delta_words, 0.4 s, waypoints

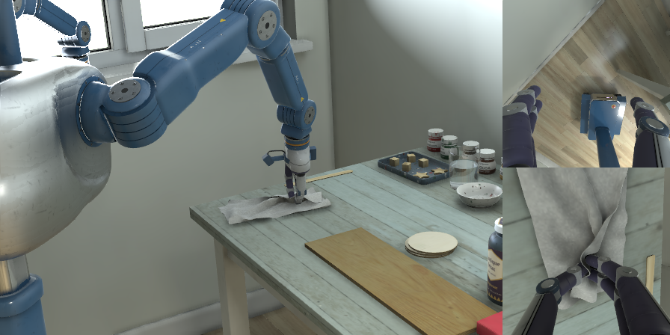R 57 737 1801, -4 98 20, -21 -21 95, 0, tips 0 -5 147, 12 7 148, -12 7 148. L -484 572 2032, 0 100 0, 95 0 -31, 126, tips 0 75 145, 12 -74 147, -12 -74 147. Camera 759, -3 34 94, 100 8 0

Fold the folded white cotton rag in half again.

R left 1 up 17 away 4 tipnear 8 tipright 2t500513493i500489495m500488495 L right 1 up 1 away 1 tipaway 0
